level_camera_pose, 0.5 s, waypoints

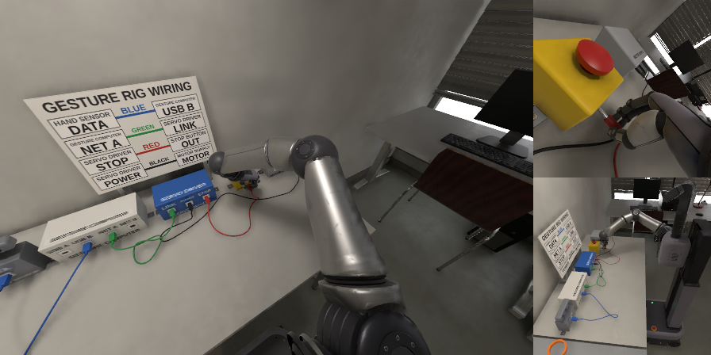R -68 510 483, -2 100 4, 85 0 53, 8, tips 13 29 104, 19 50 105, 4 49 104, -8 37 47. Base. Camera 559, 0 69 72, 100 0 0
R483628371498600504585500553008t500500500i500500500m500500500r500500500 B500500500

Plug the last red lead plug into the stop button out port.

R482628372497600504585500553000t501521491i499490497m500490496
